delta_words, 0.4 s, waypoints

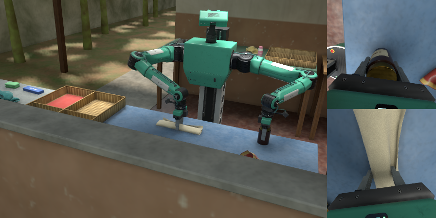R 117 885 1701, 0 100 0, 41 0 91, 51. L 588 855 1558, 0 100 0, -40 0 -92, 64. Base. Camera 903, 1 41 91, 100 -2 0

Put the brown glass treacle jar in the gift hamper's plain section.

R up 5 tipaway 0 close 2 L up 5 tipaway 0 close 8 B500500500
